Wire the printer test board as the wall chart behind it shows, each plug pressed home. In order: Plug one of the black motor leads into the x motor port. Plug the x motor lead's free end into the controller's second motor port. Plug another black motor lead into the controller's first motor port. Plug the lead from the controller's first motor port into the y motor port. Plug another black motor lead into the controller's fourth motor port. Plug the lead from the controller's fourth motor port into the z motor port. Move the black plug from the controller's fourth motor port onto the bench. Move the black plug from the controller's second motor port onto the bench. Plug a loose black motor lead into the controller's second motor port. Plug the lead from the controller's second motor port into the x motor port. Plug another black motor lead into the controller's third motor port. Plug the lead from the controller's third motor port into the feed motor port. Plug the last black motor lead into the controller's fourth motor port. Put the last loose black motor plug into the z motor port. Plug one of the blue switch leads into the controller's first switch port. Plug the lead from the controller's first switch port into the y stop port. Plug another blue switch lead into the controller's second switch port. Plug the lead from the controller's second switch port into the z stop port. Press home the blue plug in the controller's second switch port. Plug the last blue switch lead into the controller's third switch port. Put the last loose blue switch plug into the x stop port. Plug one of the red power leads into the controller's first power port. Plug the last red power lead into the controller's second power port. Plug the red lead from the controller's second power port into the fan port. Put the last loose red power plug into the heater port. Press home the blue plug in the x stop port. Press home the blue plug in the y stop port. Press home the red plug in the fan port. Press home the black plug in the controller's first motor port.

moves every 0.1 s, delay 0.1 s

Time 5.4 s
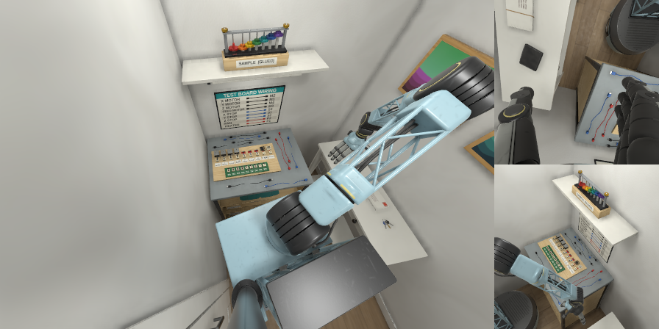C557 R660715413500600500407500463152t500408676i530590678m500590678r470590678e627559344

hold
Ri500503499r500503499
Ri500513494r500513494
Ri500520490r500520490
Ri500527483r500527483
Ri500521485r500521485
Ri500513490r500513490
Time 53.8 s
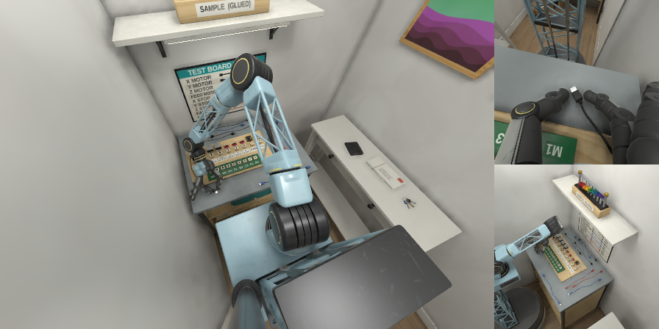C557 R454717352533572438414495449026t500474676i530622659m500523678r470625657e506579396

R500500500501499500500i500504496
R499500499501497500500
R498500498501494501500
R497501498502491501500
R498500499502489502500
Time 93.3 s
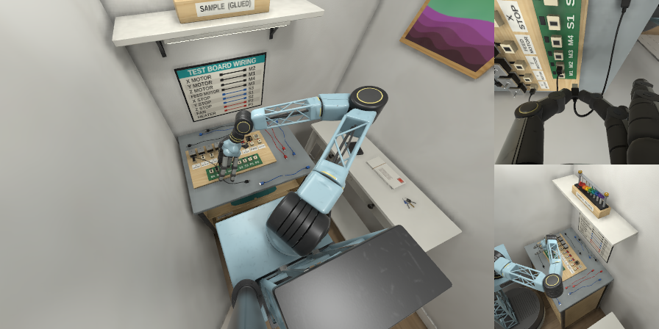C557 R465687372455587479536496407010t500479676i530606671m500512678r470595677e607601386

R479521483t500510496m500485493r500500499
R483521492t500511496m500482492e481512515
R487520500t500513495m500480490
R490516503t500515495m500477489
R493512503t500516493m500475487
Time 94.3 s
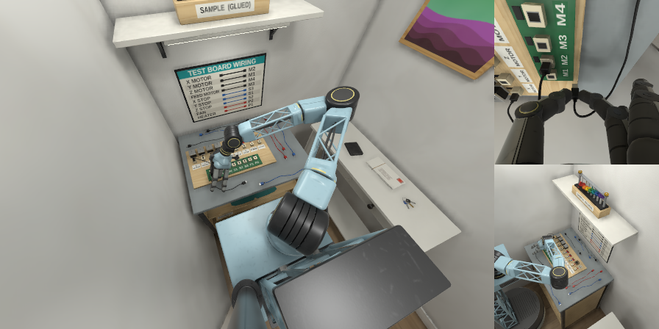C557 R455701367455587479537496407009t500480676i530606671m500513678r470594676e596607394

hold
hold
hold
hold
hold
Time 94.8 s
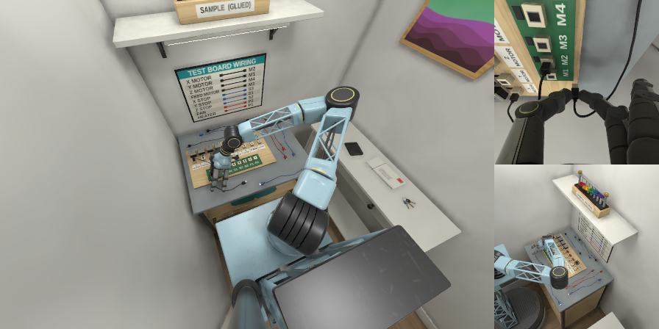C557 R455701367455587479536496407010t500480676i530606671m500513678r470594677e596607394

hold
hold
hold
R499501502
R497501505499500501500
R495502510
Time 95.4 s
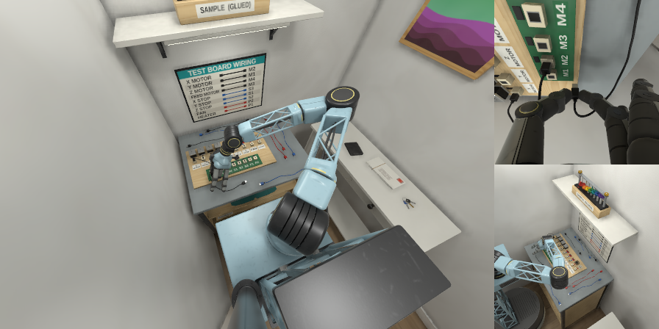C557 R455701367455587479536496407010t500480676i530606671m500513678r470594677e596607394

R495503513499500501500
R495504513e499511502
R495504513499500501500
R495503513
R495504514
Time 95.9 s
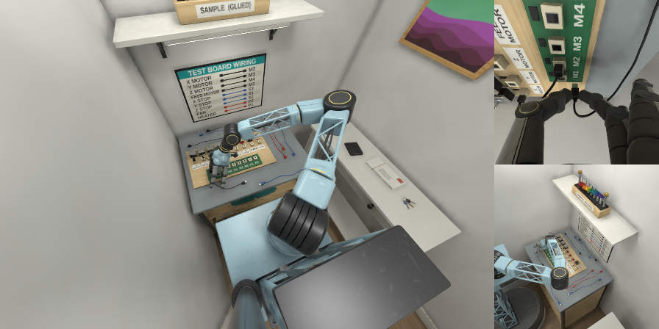C557 R452703374454586477537495407010t500480676i530606671m500513678r470594677e595613395

R496503512
R498502510
R499501507
R498502505
hold
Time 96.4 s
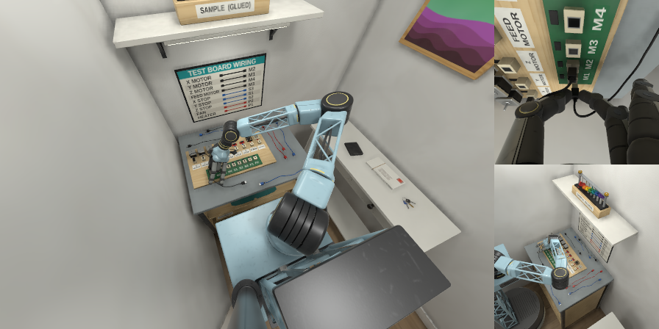C557 R450704379454585477537495407010t500480676i530606671m500513678r470594677e594614396

hold
hold
R500501501499500500500
R499503501
R499503501
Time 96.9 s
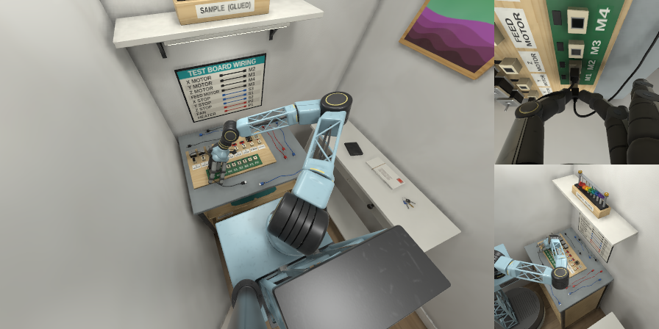C557 R450705379454585477537495407010t500480676i530606671m500513678r470593677e594614396

hold
hold
hold
hold
R500500500499499499500
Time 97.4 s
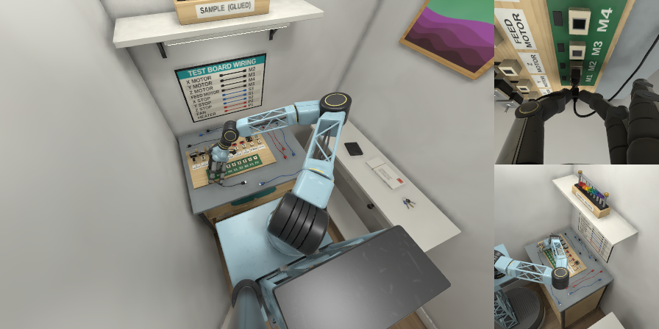C557 R450705380454585476537494407010t500480676i530606671m500513678r470593677e593615396

hold
R500501500
R500501500
R500502500
R500503500
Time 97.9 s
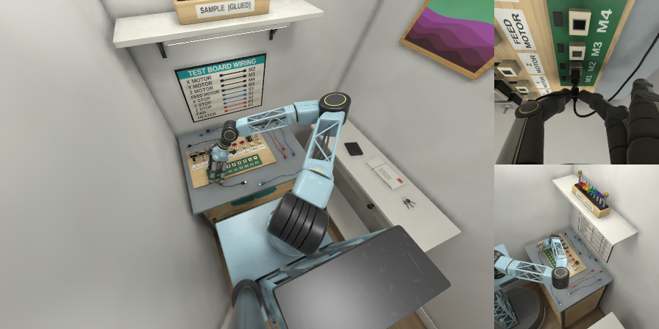C557 R450706380455586475538493408010t500480676i530606671m500513678r470593677e593615396

R500503500
R500503500e500506500
R500503500t500509497m500486494r500501499
R500503500t500511496m500483493
Rt500513495m500481491
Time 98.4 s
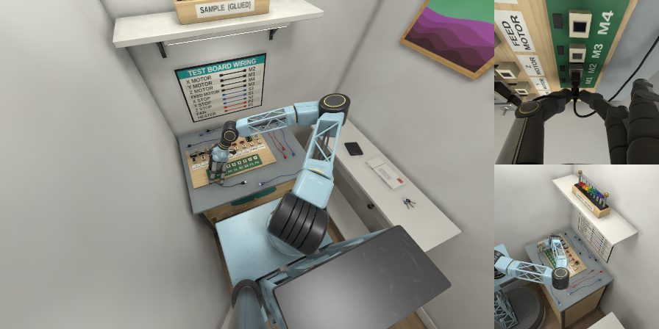C557 R450707380455586475538493408009t500480676i530606671m500513678r470594677e593617396

Rt500514495m500478490
Rt500516494m500476489
Rt500517493m500474487
hold
Rt500520491i500502499m500470484
R500502499500501500500t500523489m500465480
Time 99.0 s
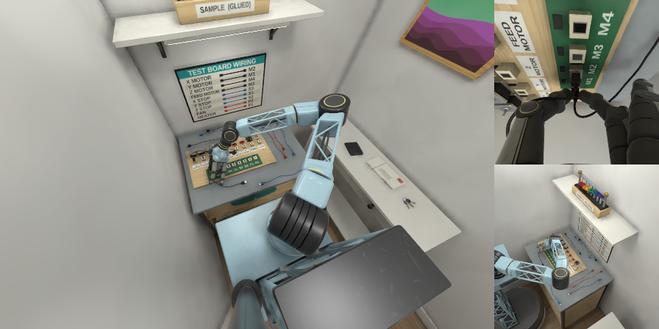C557 R450707380455586475538493408009t500481675i530607671m500513678r470594676e593617396

R500503499500501501500t500524489m500464480
R500504500500501501500t500521491m500467482
R500504500t500523489m500464479
R499505500
R499506500
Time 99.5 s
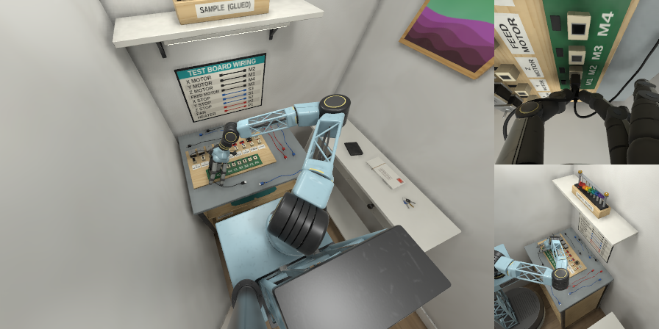C557 R450708380453585476536494407008t500481675i530608670m500513678r470594676e594617396

R499507500
R499508500
hold
R500504500
R500502500
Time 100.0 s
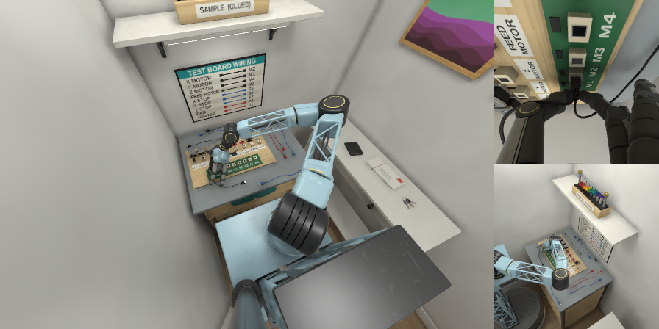C557 R450709380453585476536494407008t500482675i530608670m500513678r470594676e593618396

R500500500
R500499500
R500498500
R500497500t500518492i500499501m500470485r500499501
Rt500514495i500498501m500477490r500498501
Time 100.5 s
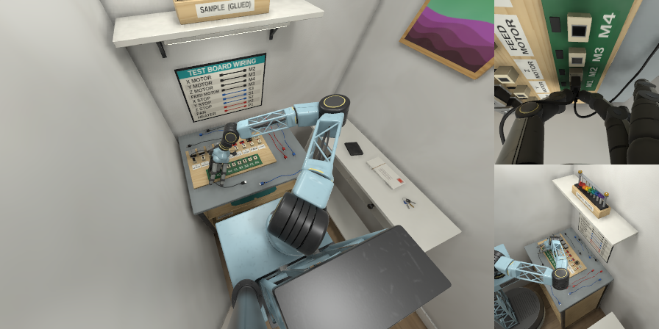C557 R450709380454585476536493407008t500481675i530608670m500513678r470594676e593617396

Rt500516494i500499501m500473487r500499501
Rt500519492m500470484
Rt500522490m500467481r500501500
Rt500524489i500503498m500464479
Ri500504497r500501499
R500499500t500517492i500505496m500474486r500508496
Rt500505497i500514490m500492495r500519490
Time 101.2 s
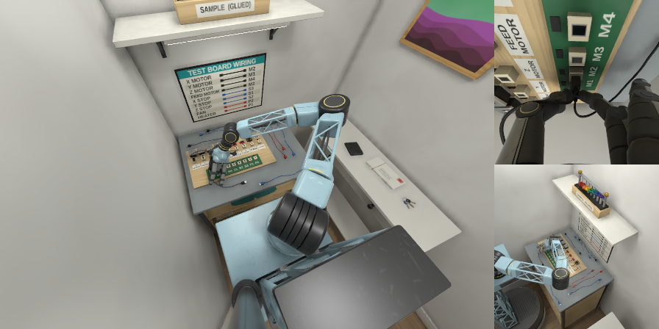C557 R450709380454585476536493407008t500481675i530605672m500513678r470595676e593617396

Rt500497500i500514490m500506500r500520488
Rt500496500i500519485m500508500r500516489
R502495501t500496501i500510491m500508501r500512491
R505491502t500497501i500506495m500505501r500510492
R507484504i500502498m500501500e509494495
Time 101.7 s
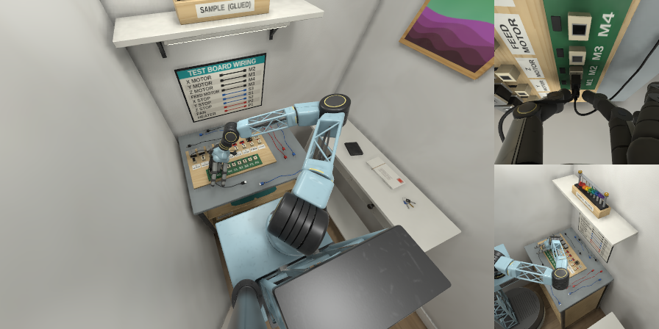C557 R450707380453585476536494407021t500477676i530623658m500521678r470621661e594617396

R509478505t500498500m500501500
R511473506t500497500m500503500
R512470506e515486490
R511472506
R508478504
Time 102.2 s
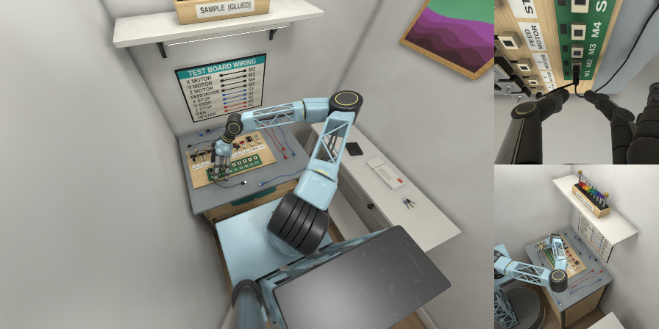C557 R456693383453585476536494407027t500474676i530624657m500524678r470625657e601609391

R505485503
R503491501
hold
hold
hold
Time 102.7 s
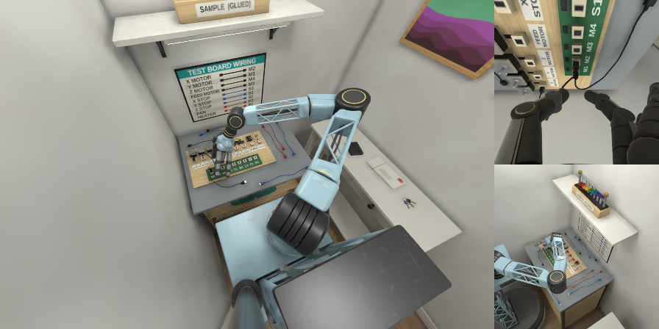C557 R458688384453585476536494407028t500474676i530624657m500525678r470625657e603607390

R504500499501500497500t500501500m500499500
R510500498502500494500e496485500
R515500496504500490500
R519501495505501487500
R521501495505501485500
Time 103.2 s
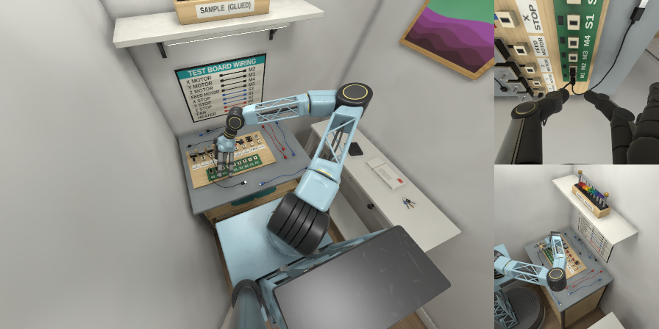C557 R462689383462590479535494407026t500474676i530624657m500524678r470625657e601601390

R521501496505500484500e480463500
R520501496505500484500
R517501495505500484500
R516501493505501484500
R516501492505501484500
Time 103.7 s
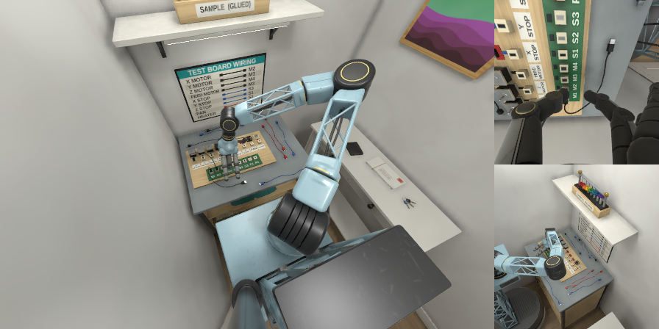C557 R473690381487599488533493406026t500474676i530624657m500524678r470625657e591581389

R516502492505501484500e466474503
R514503491505500484500
R512505491505500484500
R510506491505500484500
R509506491505501484500e455489507
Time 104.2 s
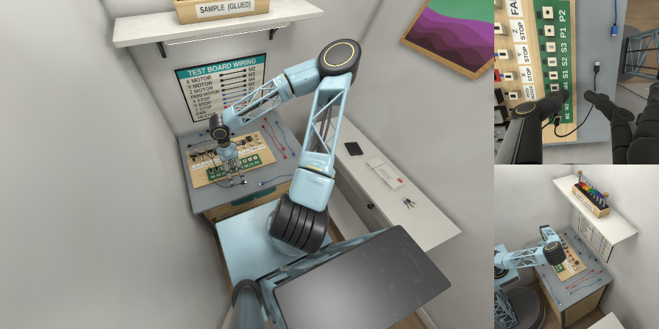C557 R482692377515599498530493405026t500474676i530624657m500524678r470625657e574568391

R509507490505501484500
R508508489505500484500
R508508488505500484500
R507509489505501484500e451505507
R507510489505501484500
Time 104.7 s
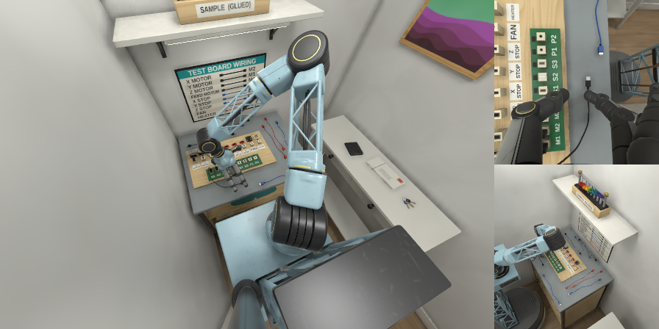C557 R487695372541591506527494404026t500474676i530624657m500524678r470625657e551564394

R507512489505500484500
R507513489506500484500
R506515490506500485500e450522507
R506517491505501485500
R505520491505501484500
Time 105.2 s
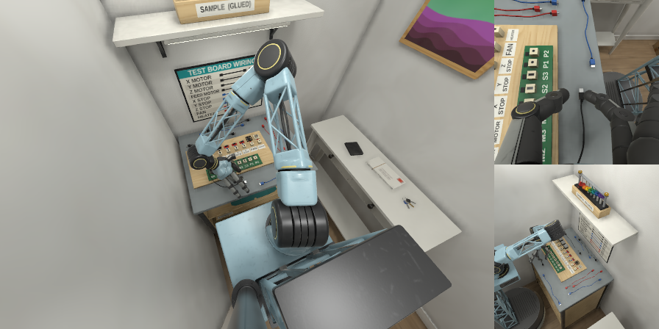C557 R492703366566574514525497403026t500475676i530624657m500524678r470625657e521574398

R503521491505500484500
R500524491504500486500e455537502
R500526492504500489500
R501523494503500492500
R501516496502500495500
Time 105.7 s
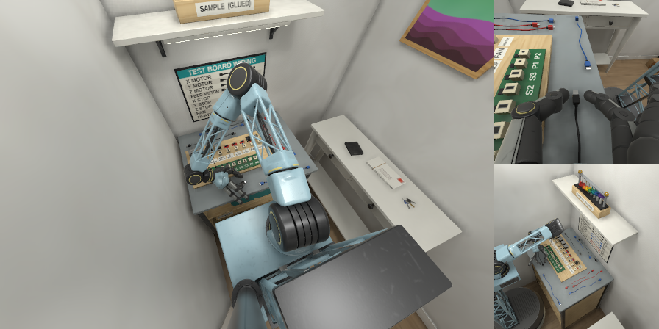C557 R493713362580557519524499403026t500475676i530624657m500524678r470625657e502588398

R501508498
hold
R500500500500500500500
hold
hold
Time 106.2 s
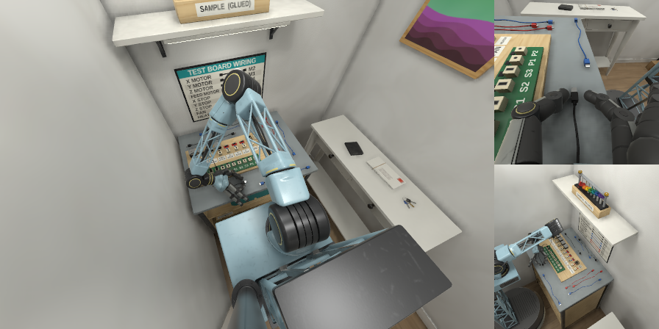C557 R493716362582554519523499403026t500475676i530624657m500524678r470625657e497593398

R499502501500500498500
R498504502500501497500
R498506502
R500506502e500508502
R501504501
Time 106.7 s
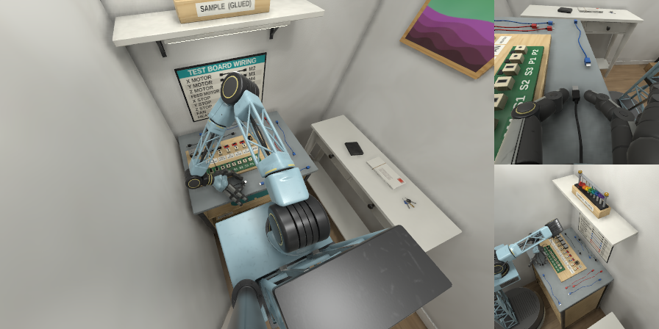C557 R492718363584552518522498403026t500475676i530624657m500524678r470625657e495595398

R500503500
hold
hold
Rt500502500m500497500
Rt500506500m500494500
hold
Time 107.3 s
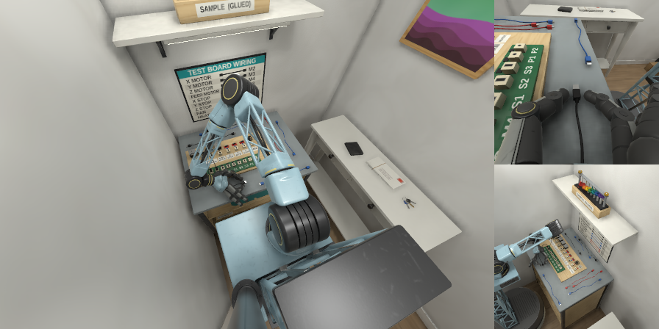C557 R492719363584552518522498403025t500475676i530624657m500523678r470625657e495597398

Rt500506500m500494500
Rt500506500m500494500
Rt500506500m500494500
Rt500504499m500494498
Rt500509496i500495504m500485493r500497503
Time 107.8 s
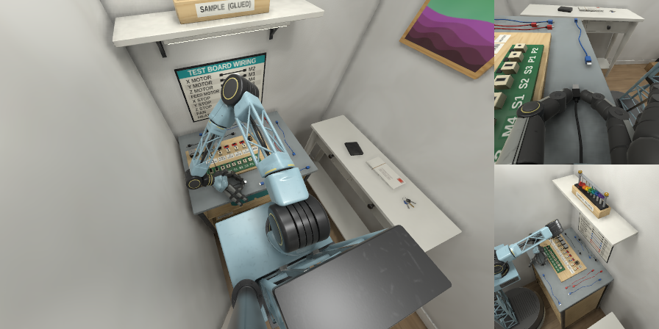C557 R492719363584552518522499403012t500481677i530624657m500516679r470625657e495597398

R500499500t500515493i500493506m500476488r500493506
R500492500499500501500t500513494i500492506m500481491r500491508
R499482501499500502500t500507496i500492506m500489495r500492506
R499471503498500505500t500507497i500492506r500491506e522469499
R498465506497500508500t500508497i500492505m500487495r500494504
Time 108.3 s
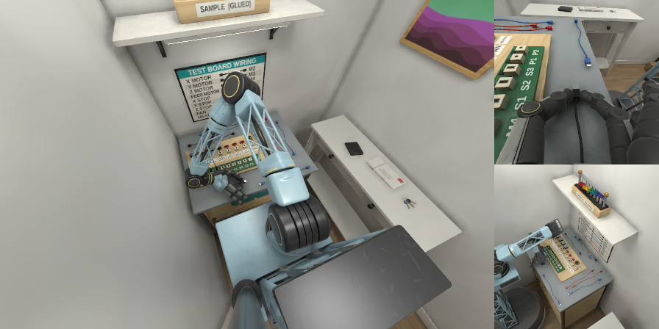C557 R492714363582554518523498403010t500482676i530614665m500515678r470613667e499590398

R497465510496500512500i500492505r500499501e542458499
R496469513495500514500t500510496i500492505m500484493
R495473516494500514500t500512495i500492505m500482492r500503498
R494475519494500514500t500513495i500492505m500479491
R492476520495500515500t500512495i500493504m500482492e552473493
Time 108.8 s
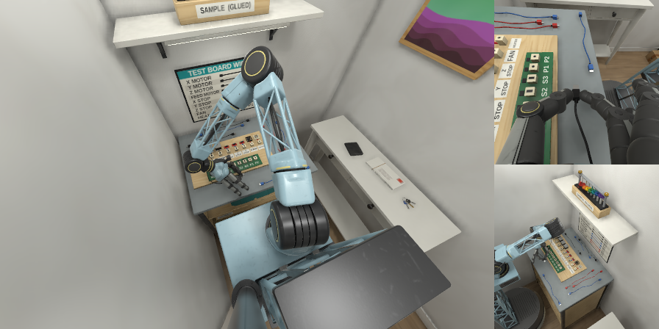C557 R489699369568572513524495403009t500482675i530602673m500515678r470607671e523570396

R491478521495500515500t500513495m500480491
R491482522495500515500t500512495i500498501m500482492
R490486521494499515500t500513495m500480491
R491489519495499515500t500515494i500499500m500477490e546497495
R491490518495500515500t500516493m500475488
